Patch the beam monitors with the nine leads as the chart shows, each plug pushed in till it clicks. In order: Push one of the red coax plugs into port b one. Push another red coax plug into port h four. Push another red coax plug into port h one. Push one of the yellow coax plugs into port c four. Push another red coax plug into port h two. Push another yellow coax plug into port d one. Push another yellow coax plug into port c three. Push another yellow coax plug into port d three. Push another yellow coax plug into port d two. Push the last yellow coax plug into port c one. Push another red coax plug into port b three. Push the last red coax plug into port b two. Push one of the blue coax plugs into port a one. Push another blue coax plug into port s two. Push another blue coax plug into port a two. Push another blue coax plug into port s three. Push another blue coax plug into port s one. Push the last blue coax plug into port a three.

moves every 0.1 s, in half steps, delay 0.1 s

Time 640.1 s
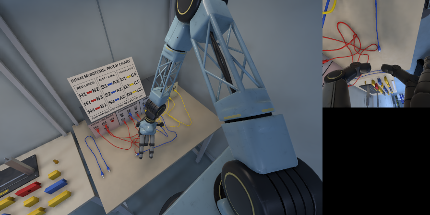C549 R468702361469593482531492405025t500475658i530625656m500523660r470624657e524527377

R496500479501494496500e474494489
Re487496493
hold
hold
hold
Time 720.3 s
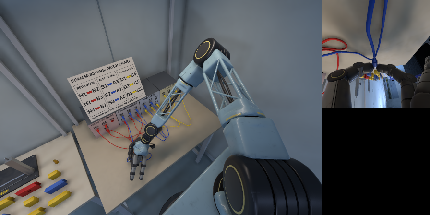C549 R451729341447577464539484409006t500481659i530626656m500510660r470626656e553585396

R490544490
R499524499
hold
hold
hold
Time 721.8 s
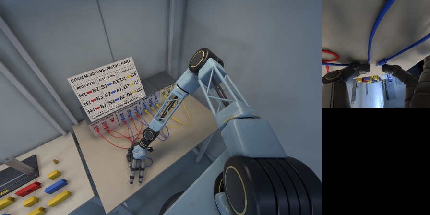C549 R450734340447577463540484410027t500473657i530625657m500523660r470625657e551591396

Rt500499502
Rt500499502
Rt500500502
Rt500500502
Rt500500502
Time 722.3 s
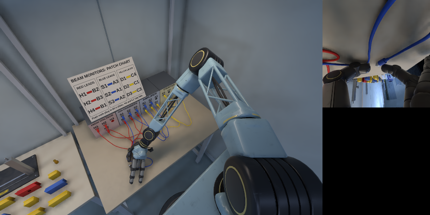C549 R450734340447577464540485410026t500474657i530625657m500523660r470625657e551590396

Rt500500502
R499500499
R500484497t500500502
R500468497500500497500
R506454500504498493500t500501500
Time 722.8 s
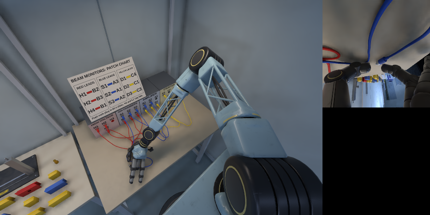C549 R450731340447577464540484410025t500474659i530625657m500523660r470625657e550586396

R509448503508496489500t500501499
R510446504510496484500
R511448506511498483500t500501499
R514450506514498480500
R514454508517496477500e384374438
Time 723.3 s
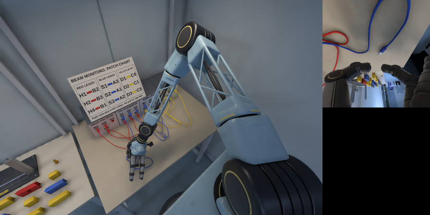C549 R454717342460587471540488409024t500475658i530625657m500523660r470625657e528556389

R513456510517496477500e389386430
R516460510514496480500
R514464508510498484500
R511482503
R504492504501500496500
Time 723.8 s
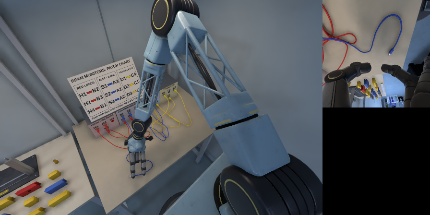C549 R457710344471593478540491409024t500475658i530625657m500523660r470625657e511536377

hold
R499500499
hold
hold
hold
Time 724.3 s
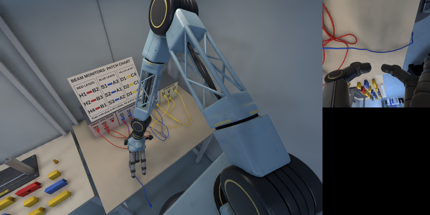C549 R457710344472593478540491409024t500475658i530625657m500523660r470625657e510536376

hold
hold
hold
hold
hold
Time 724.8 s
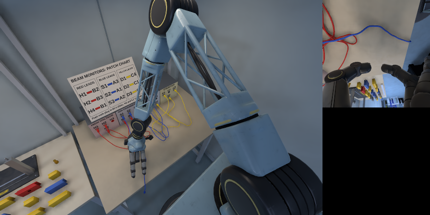C549 R457710344472593478540491409024t500475658i530625657m500523660r470625657e510536376

hold
hold
hold
hold
hold
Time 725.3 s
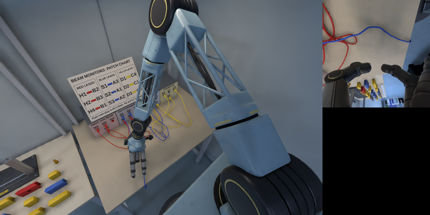C549 R457710344472593478540491409024t500475658i530625657m500523660r470625657e510536376

hold
hold
hold
hold
hold
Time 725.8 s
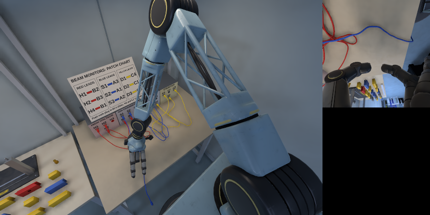C549 R457710344472593478540491409024t500475658i530625657m500523660r470625657e510536376

hold
hold
hold
hold
hold
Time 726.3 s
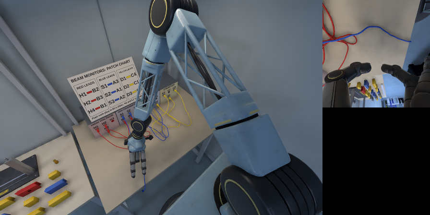C549 R457710344472593478540491409024t500475658i530625657m500523660r470625657e510536376

hold
hold
hold
hold
hold
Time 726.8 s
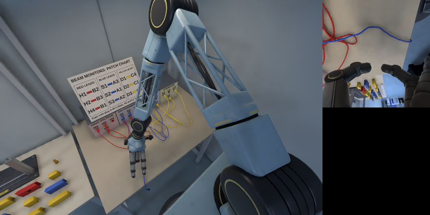C549 R457710344472593478540491409024t500475658i530625657m500523660r470625657e510536376

hold
hold
hold
hold
hold
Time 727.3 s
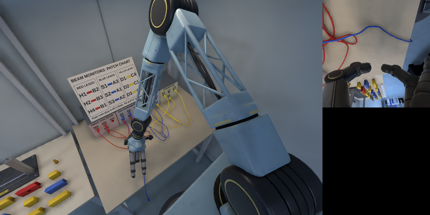C549 R457710344472593478540491409024t500475658i530625657m500523660r470625657e510536376

hold
hold
hold
hold
hold
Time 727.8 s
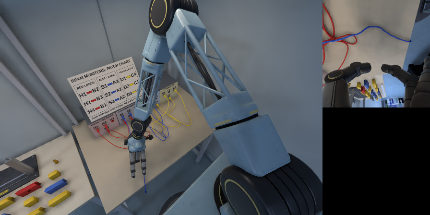C549 R457710344472593478540491409024t500475658i530625657m500523660r470625657e510536376

hold
hold
hold
hold
hold
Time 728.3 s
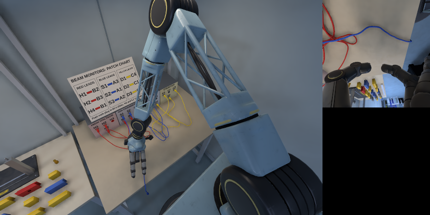C549 R457710344472593478540491409024t500475658i530625657m500523660r470625657e510536376

hold
hold
hold
hold
hold
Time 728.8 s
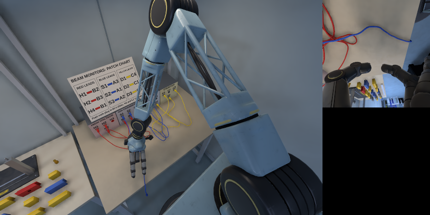C549 R457710344472593478540491409024t500475658i530625657m500523660r470625657e510536376

hold
hold
hold
hold
hold
